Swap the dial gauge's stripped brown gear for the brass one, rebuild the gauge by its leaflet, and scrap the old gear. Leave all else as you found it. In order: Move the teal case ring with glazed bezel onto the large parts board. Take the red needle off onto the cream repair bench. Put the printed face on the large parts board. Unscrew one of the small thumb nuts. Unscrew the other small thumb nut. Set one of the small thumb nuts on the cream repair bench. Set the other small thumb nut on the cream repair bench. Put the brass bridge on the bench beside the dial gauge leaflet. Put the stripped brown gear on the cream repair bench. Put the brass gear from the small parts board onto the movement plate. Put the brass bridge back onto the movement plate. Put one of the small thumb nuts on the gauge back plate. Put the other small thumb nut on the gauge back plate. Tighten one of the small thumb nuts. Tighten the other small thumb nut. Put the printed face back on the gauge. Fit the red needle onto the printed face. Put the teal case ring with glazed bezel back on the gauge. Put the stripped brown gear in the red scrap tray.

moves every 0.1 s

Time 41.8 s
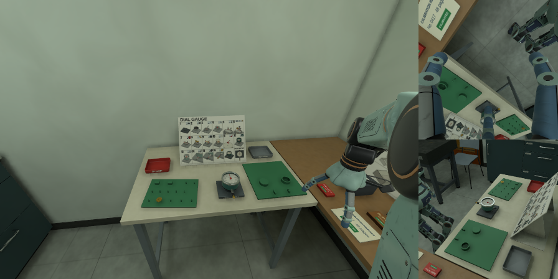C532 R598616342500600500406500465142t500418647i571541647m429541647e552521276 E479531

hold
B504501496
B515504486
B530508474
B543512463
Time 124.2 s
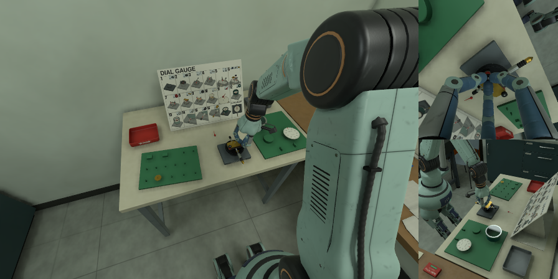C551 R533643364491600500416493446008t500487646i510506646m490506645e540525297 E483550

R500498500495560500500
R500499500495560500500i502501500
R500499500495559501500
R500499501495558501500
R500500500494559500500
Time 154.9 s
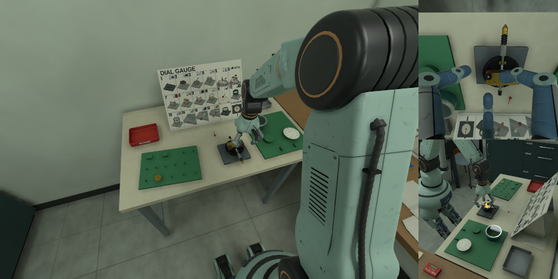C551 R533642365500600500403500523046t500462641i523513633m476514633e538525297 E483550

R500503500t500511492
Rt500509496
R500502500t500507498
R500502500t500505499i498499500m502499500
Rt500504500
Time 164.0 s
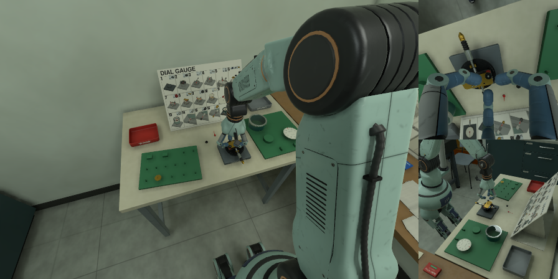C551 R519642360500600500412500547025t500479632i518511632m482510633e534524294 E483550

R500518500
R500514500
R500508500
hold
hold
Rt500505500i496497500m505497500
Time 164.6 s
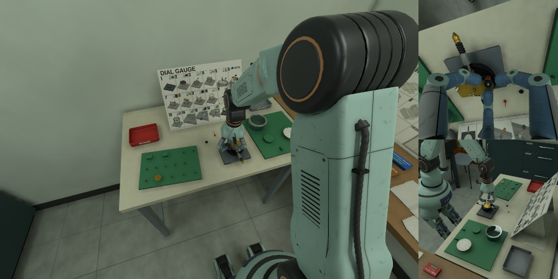C551 R519647360500600500412500547025t500479632i518511632m482510633e533526297 E483550

hold
Rt500504500i496497500m505497500
Rt500504500i496498500m505497499
Ri496498500m505497500
Rt500504500i496498500m505497500
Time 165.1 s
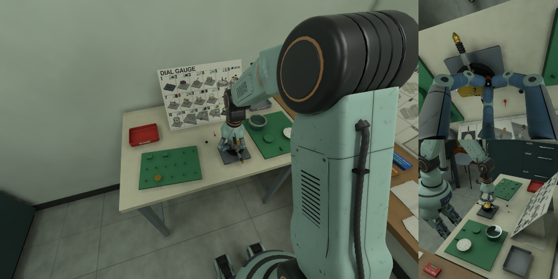C551 R519647360500600500412500547011t500486632i512507633m489506633e533526297 E483550

Rt500504500i496497500m500500499
Rt500500499i499499499m502499498
Rt500501498i496498497m505497496
Rt500502498i495498496m507496496
Ri496498497m506497497
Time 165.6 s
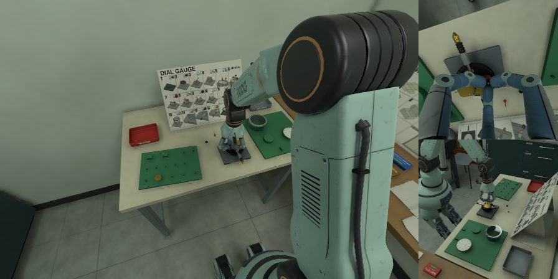C551 R519647360500600500412500547008t500487632i510506632m490506633e533526297 E483550

hold
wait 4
R500498499
R500496499
R500494500i496498497m506496496
R500494500t500503498i495497497m507496495
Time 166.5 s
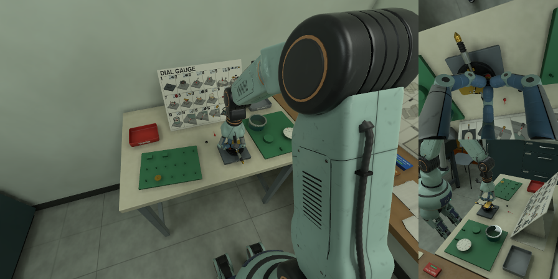C551 R519645360500600500412500547008t500488632i510506632m490506633e533525296 E483550

R500496500i496498497
R500498500t500502499i497498498m505497496
hold
hold
R500495500t500502498
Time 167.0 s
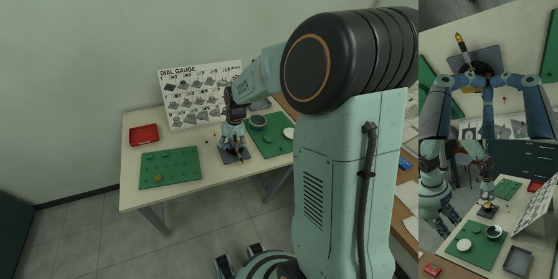C551 R519644360500600500412500547008t500487632i510506632m490506633e533525296 E483550

R499489499
R493489494
R485492487
R473496476
R464501468
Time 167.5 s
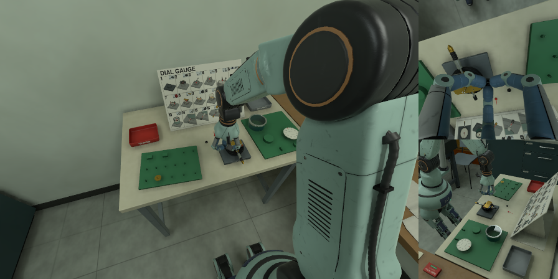C551 R510640352500600500412500547008t500487632i511505632m490506633e532522290 E483550

R464511467
R471521473t500503498i495499497m506496496
R483532484
R492540493
R497538498
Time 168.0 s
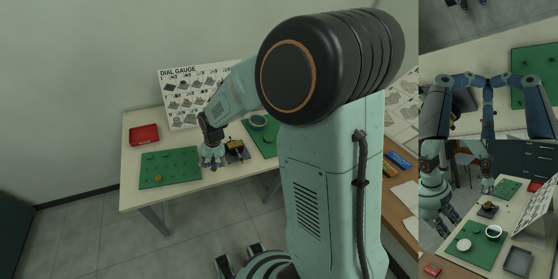C551 R499655342501600500412501547008t500487632i510506632m490505633e525524292 E483550

R499533499t500504498i495498497m507496495
R500523500
R501512500t500503498i496498497
R500505500i497498498m506497496
Rt500502499i498499499m504498497
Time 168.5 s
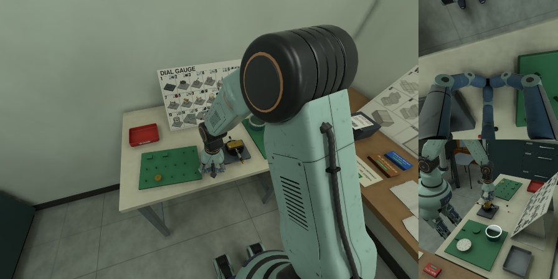C551 R499664342500600500412500547008t500487632i510506632m490505633e522530299 E483550

R500500500t500501499i499500499m501499499
Rt500499500i501501500m499501500
Rt500497500i503502500m497502500
Rt500494500i505503500m495503500
Rt500494500i506504500m493504500
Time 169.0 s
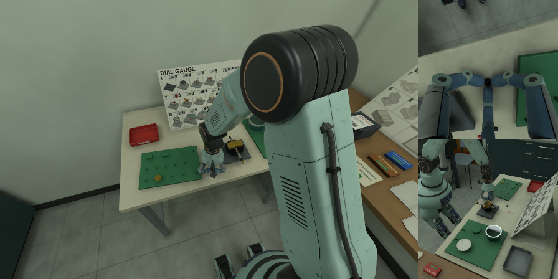C551 R499664342500600500412500547016t500483632i514508632m486507633e522530299 E483550

Ri505503501
hold
Rm499501500
Rt500499501
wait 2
R500493500
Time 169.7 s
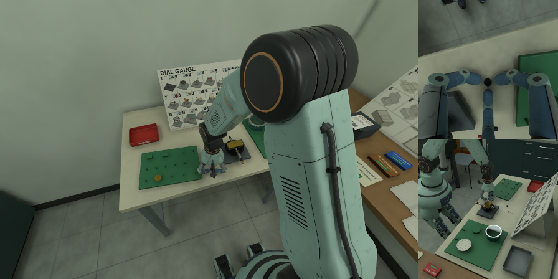C551 R499664342500600500412500547025t500479633i517510633m482510633e522530299 E483550

R500483500
R500468500
R501455501500501500500
R507452507500506500500
R515457515500512500500t500495500i505503500m495503500
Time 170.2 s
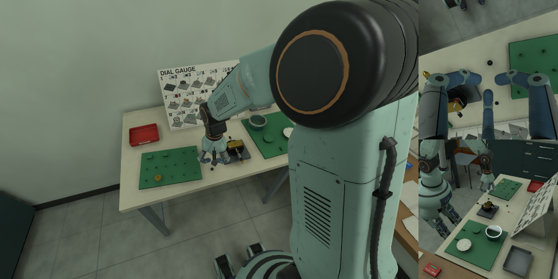C551 R501643345500600501415499553025t500479633i518511633m482510633e528521288 E483550

R526470526499522500500t500487503i515509507m485509507
R536483534499531500500t500484507
R541494538500535500500i510505505
R541499538500535499500t500495503
R532503531500528499500t500497501
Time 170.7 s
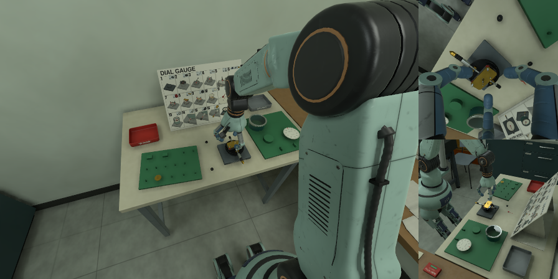C551 R520636363500600499457500590059t500463640i532519640m468519640e534523293 E483550

R522505522500520499500
R512507512501511500500t500500499
R505508504t500501499
R501505501
R500502500500500499500
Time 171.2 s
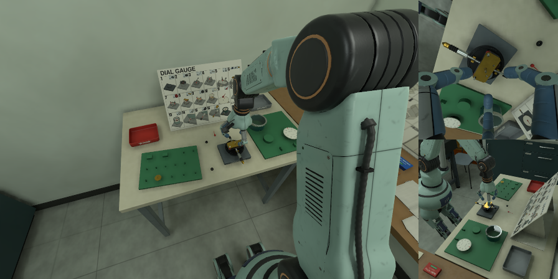C551 R525639367500600500471500596059t500462639i532519640m468519640e536526298 E483550

hold
hold
R499504500498500500500t500502498i497498495m503498495
R499508500497500499500t500504497i499500500m501500500
R499513501497500499500t500505499i494497499m506497499
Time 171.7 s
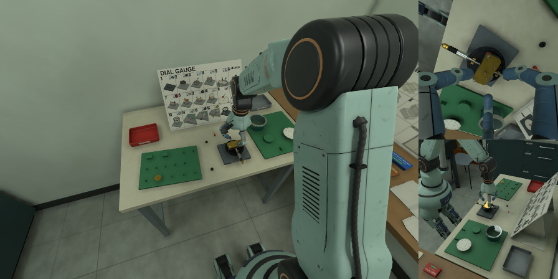C551 R525642367501600497471503596054t500465637i531518638m469518638e535527299 E483550

R500515500497500499500t500500499i499500498m501499498
R500512500t500502499i497498498m503498498
R500507500t500507498i491494495m509494495
Rt500500499i501501499m499501499
Rt500502499i497498498m503498498
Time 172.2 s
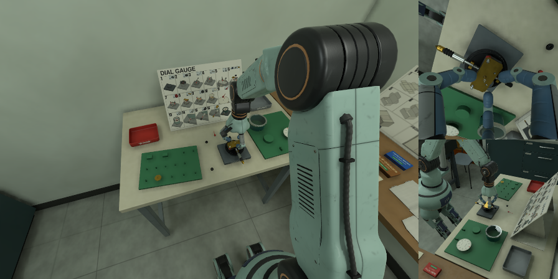C551 R525646367502600495471505596043t500469635i525514634m475514634e535530303 E483550

Rt500496500i506503501m494503501
Rt500497500
hold
hold
R500502500
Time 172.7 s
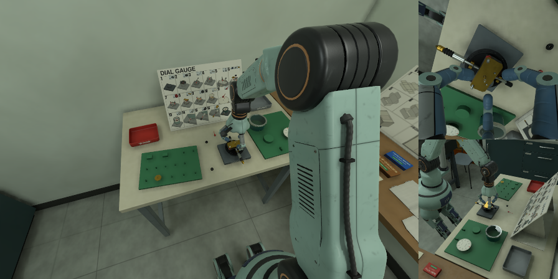C551 R525646367502600495471505596051t500466635i529516635m471516635e535530303 E483550

R500504501
R500504501
R500504500
hold
Rt500507497i495498497m505498497
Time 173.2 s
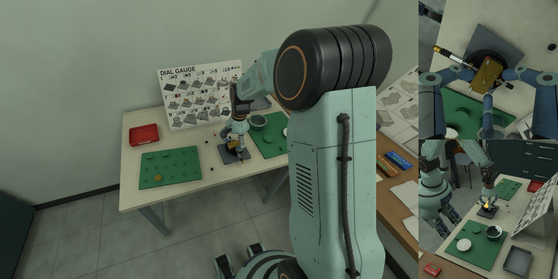C551 R525648367502600495471505596051t500466635i529516635m471516635e535531304 E483550

R500501500t500513497i490495497m510495497
Ri490495498m510495498
Rt500495501i493496500m507496500
Rt500496499i499498498m501498498
hold
